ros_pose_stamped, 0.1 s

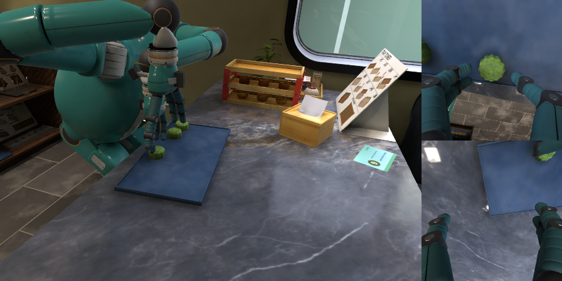R 382 -419 187, 0 0 -100, 0 100 0, 126, tips 0 -75 146, 12 74 147, -12 74 147. L 274 -268 59, 0 0 -100, 21 -98 0, 60, tips 0 39 146, 12 -38 147, -12 -38 146. Base. Camera 660 -966 472, -26 85 -46, 95 31 4
right_pose: {position: {x: 0.3821, y: -0.4191, z: 0.1871}, orientation: {x: 0.000, y: 1.000, z: 0.000, w: 0.000}}
right_gripper: {position: 0.1261}
right_thumb: {thumb_x: 0.0000, thumb_y: -0.0749, thumb_z: 0.1456}
right_index: {index_x: 0.0115, index_y: 0.0736, index_z: 0.1467}
right_middle: {middle_x: -0.0115, middle_y: 0.0736, middle_z: 0.1467}
left_pose: {position: {x: 0.2736, y: -0.2678, z: 0.0591}, orientation: {x: -0.994, y: -0.105, z: 0.000, w: 0.000}}
left_gripper: {position: 0.0601}
left_thumb: {thumb_x: 0.0000, thumb_y: 0.0389, thumb_z: 0.1456}
left_index: {index_x: 0.0115, index_y: -0.0380, index_z: 0.1466}
left_middle: {middle_x: -0.0115, middle_y: -0.0385, middle_z: 0.1465}
base: {forward: 0.0000, left: 0.0000, turn_left: 0.000}

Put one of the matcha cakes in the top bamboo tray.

right_pose: {position: {x: 0.3822, y: -0.4191, z: 0.1871}, orientation: {x: 0.000, y: 1.000, z: 0.000, w: 0.000}}
left_pose: {position: {x: 0.2736, y: -0.2678, z: 0.0361}, orientation: {x: -0.994, y: -0.105, z: 0.000, w: 0.000}}
left_thumb: {thumb_x: 0.0000, thumb_y: 0.0392, thumb_z: 0.1448}
left_index: {index_x: 0.0115, index_y: -0.0384, index_z: 0.1466}
base: {forward: 0.0001, left: -0.0002, turn_left: 0.000}
